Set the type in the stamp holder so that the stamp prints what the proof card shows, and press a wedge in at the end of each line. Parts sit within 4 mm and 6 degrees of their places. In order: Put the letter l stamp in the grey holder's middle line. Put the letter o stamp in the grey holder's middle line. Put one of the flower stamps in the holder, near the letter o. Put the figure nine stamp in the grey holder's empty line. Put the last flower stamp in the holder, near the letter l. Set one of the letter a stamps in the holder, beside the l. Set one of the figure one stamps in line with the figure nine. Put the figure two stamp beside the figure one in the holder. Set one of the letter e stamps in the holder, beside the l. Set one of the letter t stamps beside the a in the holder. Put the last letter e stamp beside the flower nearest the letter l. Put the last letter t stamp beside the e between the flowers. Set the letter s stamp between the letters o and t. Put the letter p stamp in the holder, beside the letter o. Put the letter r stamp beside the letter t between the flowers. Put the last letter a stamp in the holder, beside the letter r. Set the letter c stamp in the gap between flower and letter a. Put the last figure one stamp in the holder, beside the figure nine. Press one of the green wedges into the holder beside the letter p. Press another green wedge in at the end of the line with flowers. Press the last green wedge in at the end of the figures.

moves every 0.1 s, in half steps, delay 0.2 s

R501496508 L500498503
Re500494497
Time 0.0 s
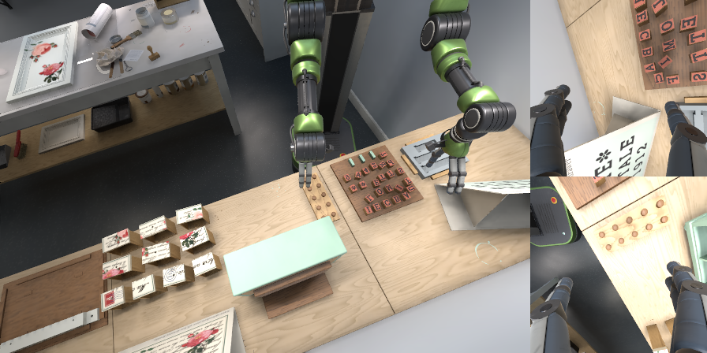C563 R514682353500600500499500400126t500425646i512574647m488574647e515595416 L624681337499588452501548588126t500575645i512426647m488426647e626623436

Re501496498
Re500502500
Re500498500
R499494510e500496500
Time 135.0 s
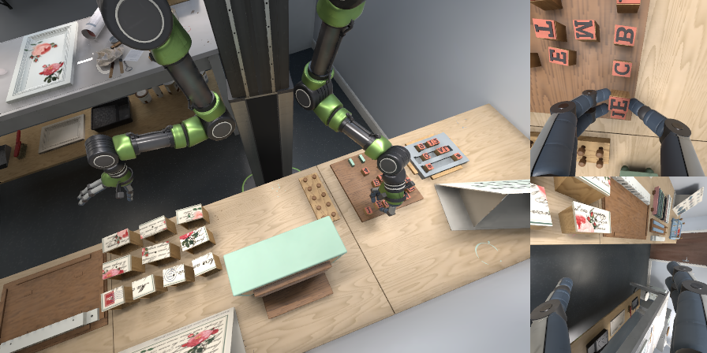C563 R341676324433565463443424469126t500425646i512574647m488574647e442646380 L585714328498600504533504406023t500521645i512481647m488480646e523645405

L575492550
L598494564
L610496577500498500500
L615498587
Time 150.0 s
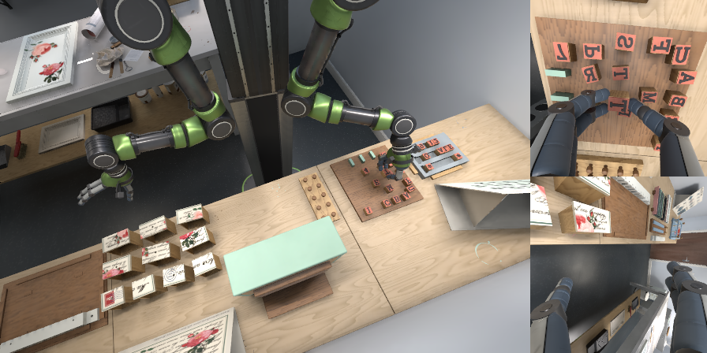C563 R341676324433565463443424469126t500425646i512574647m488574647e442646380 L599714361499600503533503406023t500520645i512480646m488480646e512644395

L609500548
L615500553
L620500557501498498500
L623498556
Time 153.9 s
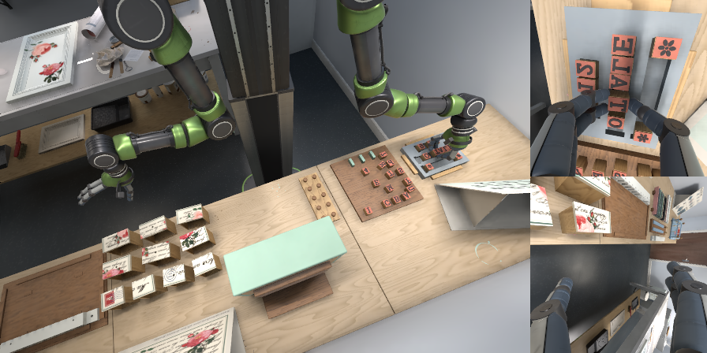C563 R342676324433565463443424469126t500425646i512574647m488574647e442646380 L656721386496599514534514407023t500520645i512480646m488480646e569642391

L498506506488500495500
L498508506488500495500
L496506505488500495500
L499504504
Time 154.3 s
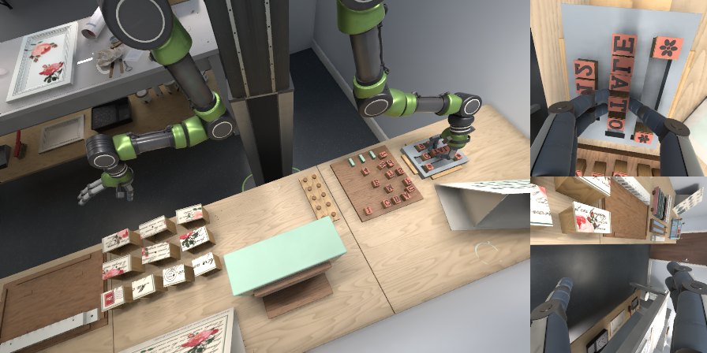C563 R341676324433565463443424469126t500425646i512574647m488574647e442646380 L656722386499600507534507406023t500520645i512480646m488480646e568643392

L500502506
L505500504
L505500504
L505500504
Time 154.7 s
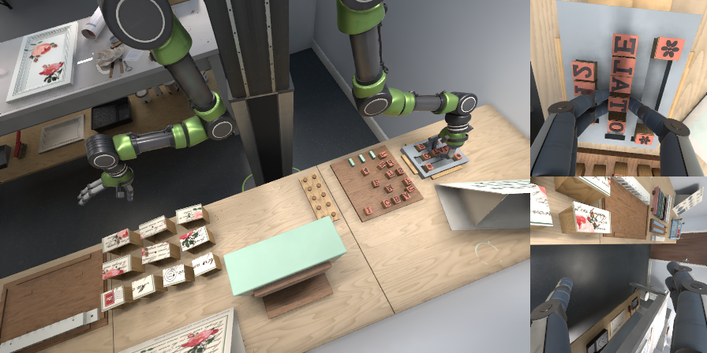C563 R341676324433565463443424469126t500425646i512574647m488574647e442646380 L656723386500600505534504406023t500520645i512480646m488480646e568643392

L505500504
L506500505
L506498505
hold
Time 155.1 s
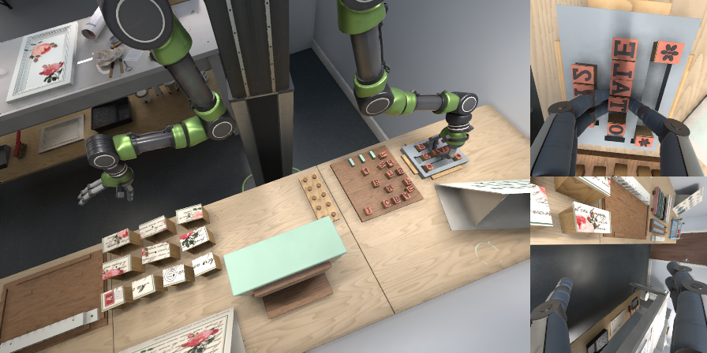C563 R341676324433565463443424469126t500425646i512574647m488574647e442646380 L657723387500600505534504406023t500520645i512480646m488480646e569642393

hold
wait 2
Lt500496499i500503499m500504499
Lt500499500i500501500m500501500
Lt500501500i500498500m500498500
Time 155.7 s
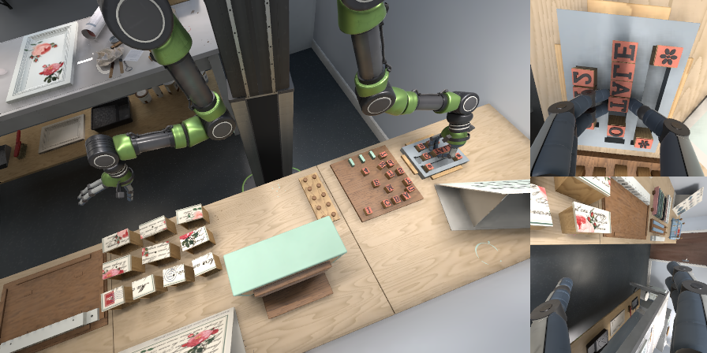C563 R342676324433565463443424469126t500425646i512574647m488574647e442646380 L658723387500600505534504406023t500520645i512480646m488480646e570642393

Lt500502500i500497500m500497500
L499500502t500502500i500497500m500497500
hold
hold
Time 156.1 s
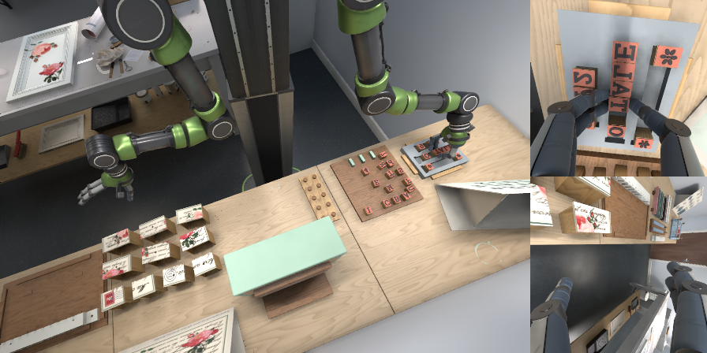C563 R341676324433565463443424469126t500425646i512574647m488574647e442646380 L658723387500600505534504406027t500523646i512479646m488478647e570642393

Li500496501
hold
Li500495501
hold
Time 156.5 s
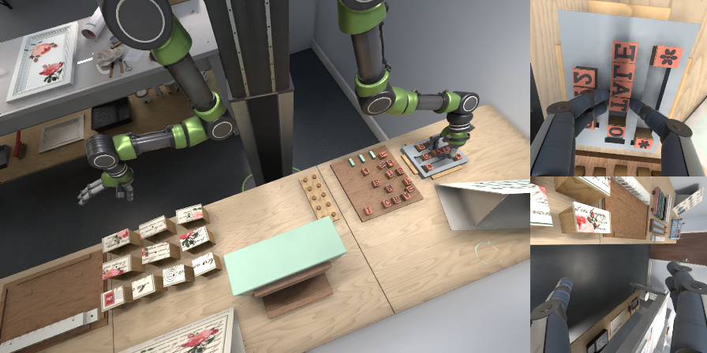C563 R341676324433565463443424469126t500425646i512574647m488574647e442646380 L658723387500600505534504406028t500524646i512479646m488476647e570642393

Lt500501500i500494501
Lt500501499
Li500493501
L497498503
L497490503
L497480503i500494501
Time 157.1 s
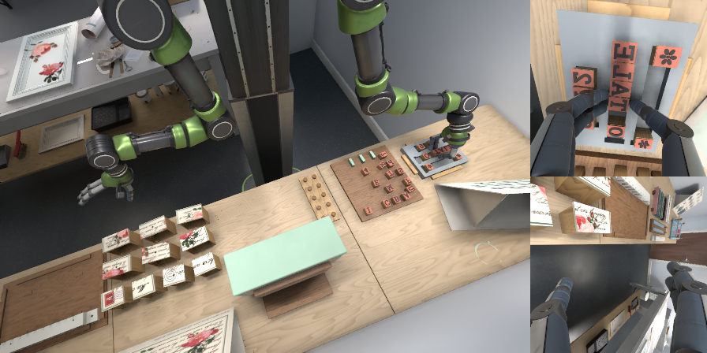C563 R341676324433565463443424469126t500425646i512574647m488574647e442646380 L658723387500600505534505406030t500524645i512478646m488476647e570642393

L497466503t500500501
L494458500
L484462491i500502500
L467474483499502502500i500504500
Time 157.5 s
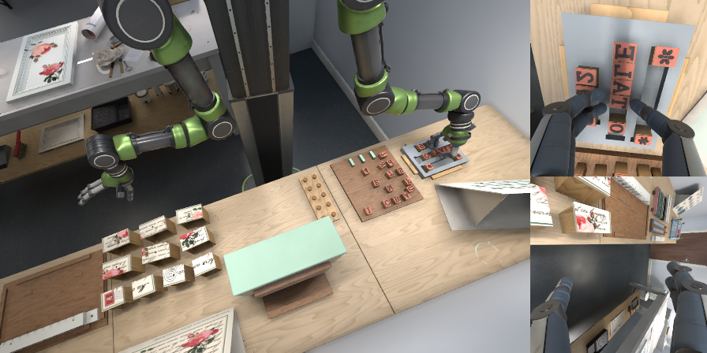C563 R342676324433565463443424469126t500425646i512574647m488574647e442646380 L658720387500600505534504406033t500525645i512472647m488476647e568642393

L439486470
L413492460499504502500
L391494450500506500500t500501500
L377496444500508500500
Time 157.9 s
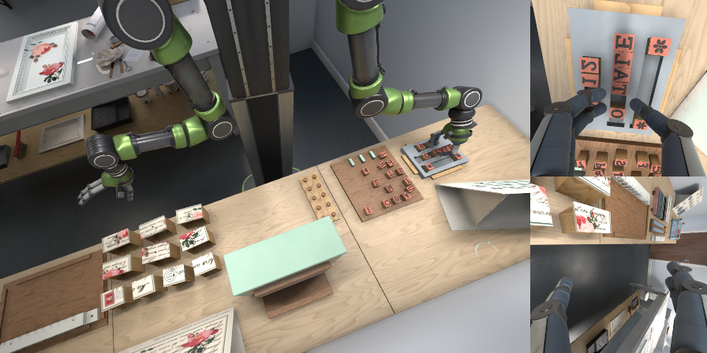C563 R342676324433564463443424469126t500425646i512574647m488574647e442646380 L652716384499600504534504406031t500525646i512475647m488476647e560645391

L370498437500508500500
L367500437499508502500
L365500436499506502500
L367498437499508502500
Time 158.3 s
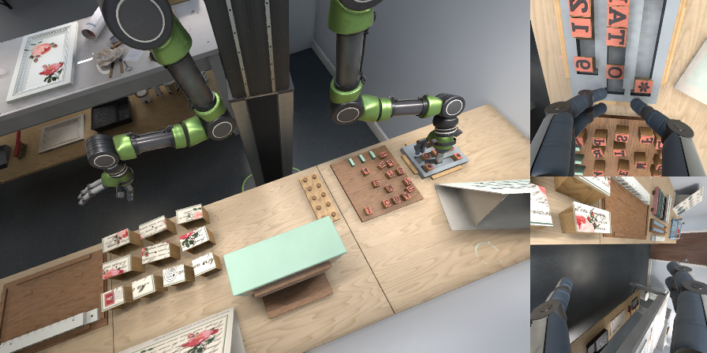C563 R341676324433565463443424469126t500425646i512574647m488574647e442646380 L630716374500600505530504405032t500525646i512476647m488476647e540648389

L367498437
L369498439499508502500
L374502441
L385506444497508500500
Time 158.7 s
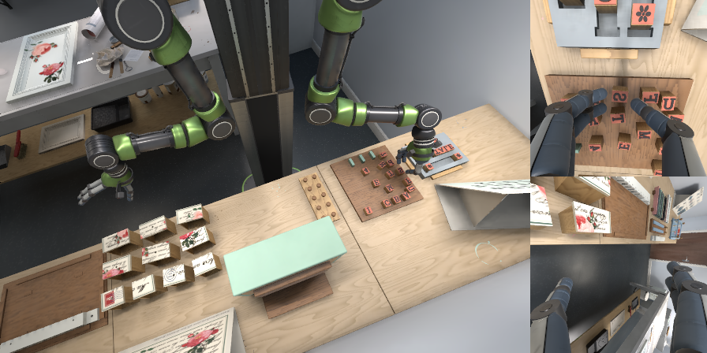C563 R341676324433565463443424469126t500425646i512574647m488574647e442646380 L609715363499600505526505404032t500525646i512476647m488476647e521646392

L404508456
L426510466
L453510478499502502500
L475508489
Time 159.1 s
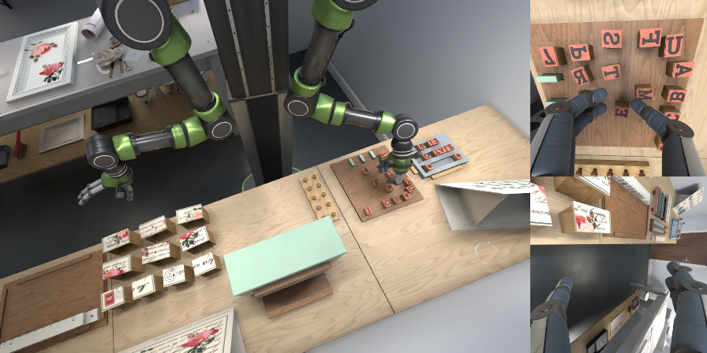C563 R341676324433565463443424469126t500425646i512574647m488574647e442646380 L594716356500600504523504403032t500525646i512476647m488476647e510643399

L491504495
hold
hold
hold
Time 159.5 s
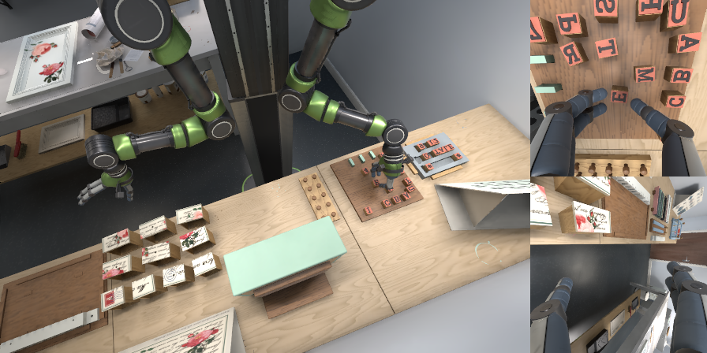C563 R341676324433565463443424469126t500425646i512574647m488574647e442646380 L590717354499600504522504403032t500525646i512476647m488476647e509643401

L499500502
hold
hold
L502502501
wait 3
L499506502
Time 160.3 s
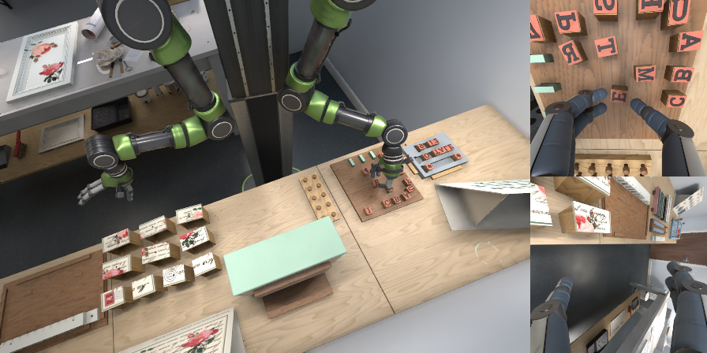C563 R341676324433565463443424469126t500425646i512574647m488574647e442646380 L590718354499600504522504403032t500525646i512476647m488476647e509643401

L499514502
L499524502
L499528502
L499528502
L499522502
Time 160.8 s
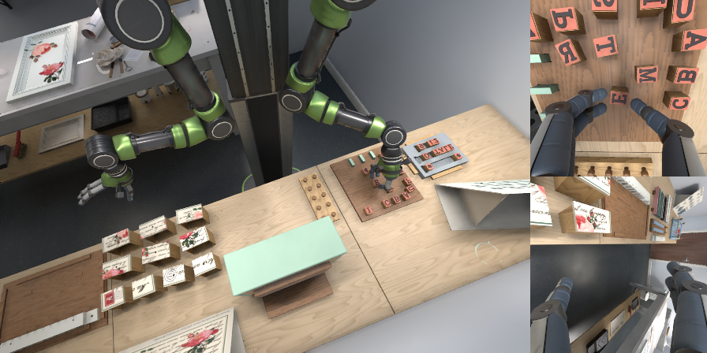C563 R341676324433565463443424469126t500425646i512574647m488574647e442646380 L589721354499600504522504403032t500525646i512476647m488476647e510643401

hold
hold
hold
hold
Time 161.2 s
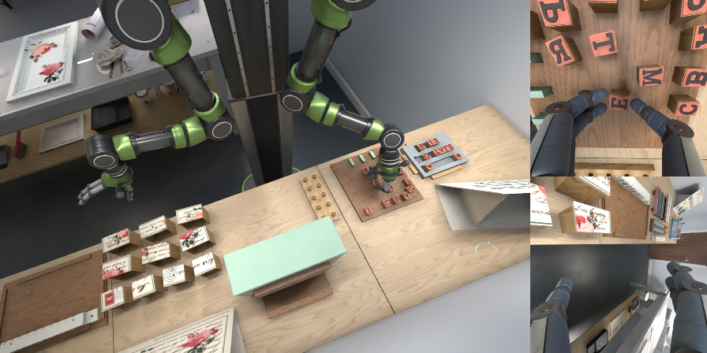C563 R341676324433565463443424469126t500425646i512574647m488574647e442646380 L589723354499600504522504403032t500525646i512476647m488476647e510643401

Lt500495500i500506500m500505500
hold
Lt500495500i500506500m500505500
Lt500499500i500501500m500502500
Lt500496499i500503499m500503499
Lt500493497i500506498m500505498
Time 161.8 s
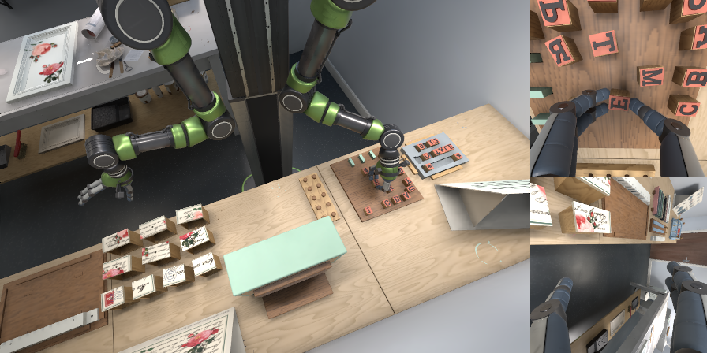C563 R341676324433565463443424469126t500425646i512574647m488574647e442646380 L589723354499600504522504403025t500522646i512480647m488480647e510643401

Lt500490496i500508497m500507497
Lt500491497
Lm500507498
hold
hold
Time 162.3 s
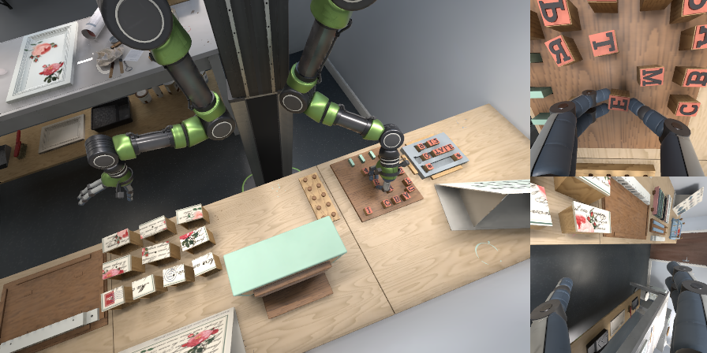C563 R341676324433565463443424469126t500425646i512574647m488574647e442646380 L589724354499600504522504403023t500521645i512481647m488480646e510643401

hold
L502500501
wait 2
L502490501
L502478501
L502462501
L502452501
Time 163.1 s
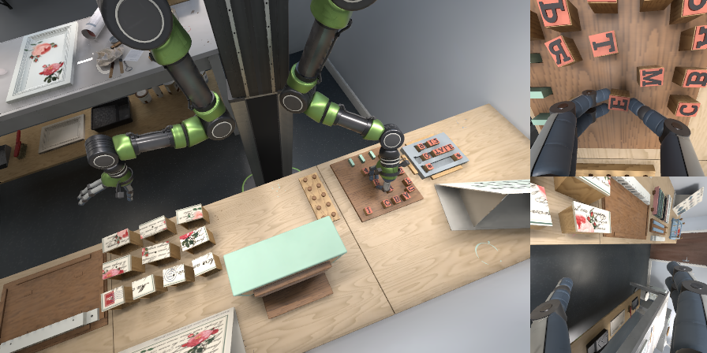C563 R341676324433565463443424469126t500425646i512574647m488574647e442646380 L589723354499600504522504403023t500521645i512481647m488480646e510643401

L505452504
L513458506
L532474511
L555486518500498500500
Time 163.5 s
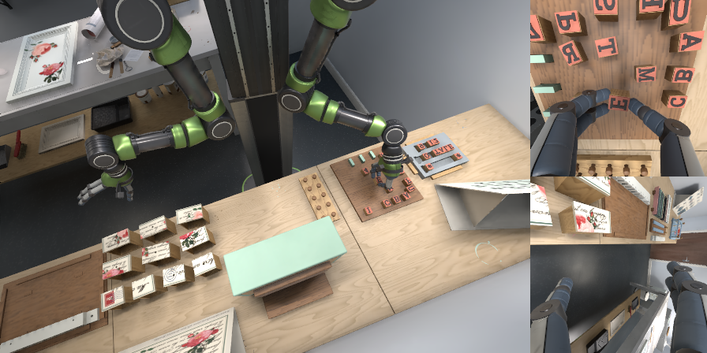C563 R341676324433565463443424469126t500425646i512574647m488574647e442646380 L590716354499600504522504403023t500521645i512481647m488480646e509642401

L586496525500496500500
L612498532500494500500
L630500539500492500500
L637498542500492500500
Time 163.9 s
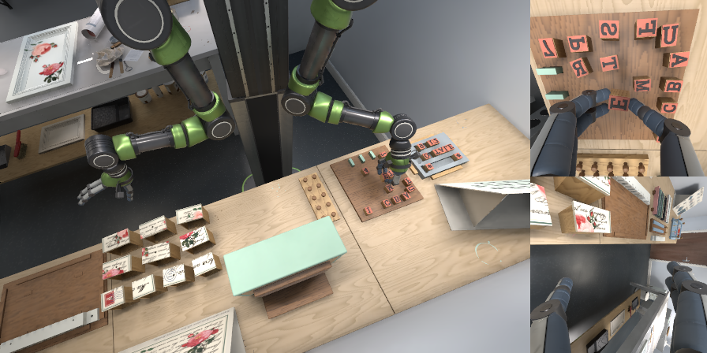C563 R341676324433565463443424469126t500425646i512574647m488574647e442646380 L601714357499600503524504403023t500521645i512481647m488480646e516645395

L640498545500492500500
L640496545501492498500
L638496544501492498500
L638498544501492498500
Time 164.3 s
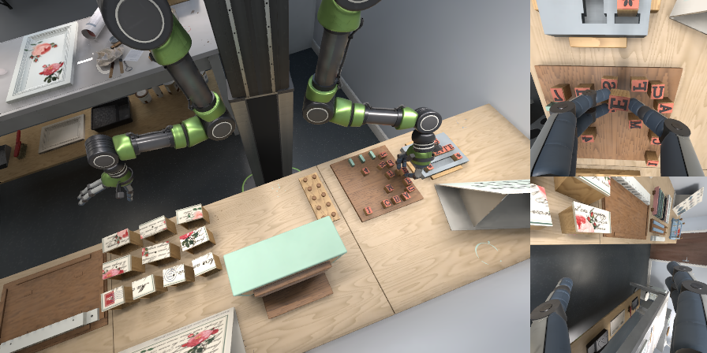C563 R341676324433565463443424469126t500425646i512574647m488574647e442646380 L620714363499600503528503404023t500521645i512481647m488480646e534648390

L638500544500492500500
L638500544500492500500
L637498542501492498500
L633498541501492498500
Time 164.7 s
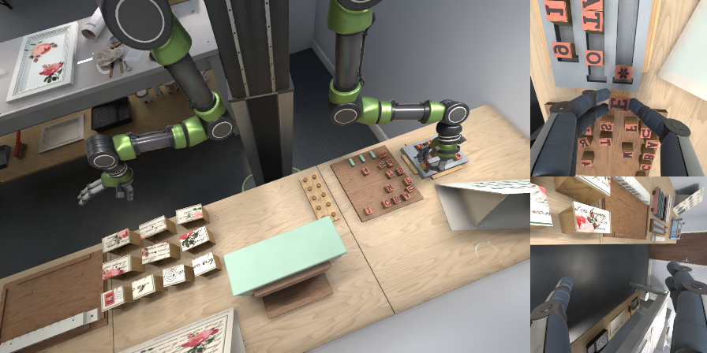C563 R341676324433565463443424469126t500425646i512574647m488574647e442646380 L643714370498600503532504405023t500521645i512481647m488480646e556646389

L615502537501494498500
L595510533
L564518523501496498500
L540522515
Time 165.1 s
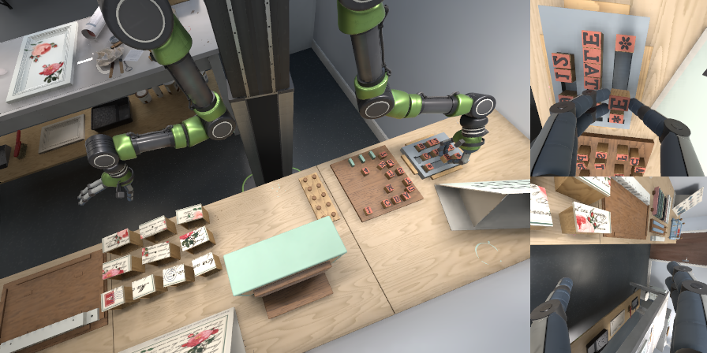C563 R342676324433565463443424469126t500425646i512574647m488574647e442646380 L665715377498600504536504407023t500521645i512481647m488480646e576640390

L518520507
L506516505
L500510503
hold
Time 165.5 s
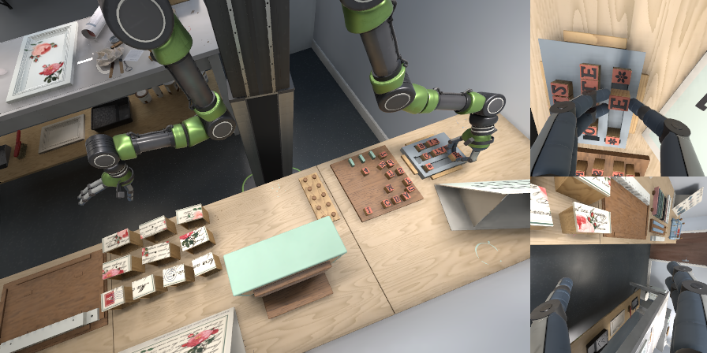C563 R342676324433564463443424469126t500425646i512574647m488574647e442646380 L670718379498600504537504407023t500521645i512481647m488480646e582636391

hold
hold
hold
hold
hold
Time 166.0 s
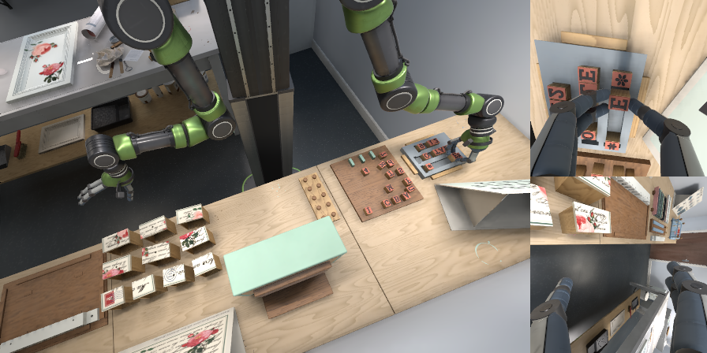C563 R342676324433565463443424469126t500425646i512574647m488574647e442646380 L670719379499600504537504407023t500521645i512481647m488480646e583636391

L497496500
hold
hold
L497498500
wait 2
L497500500503500500500
L499502502510500501500
L500504500516500500500
L501502498517500501500
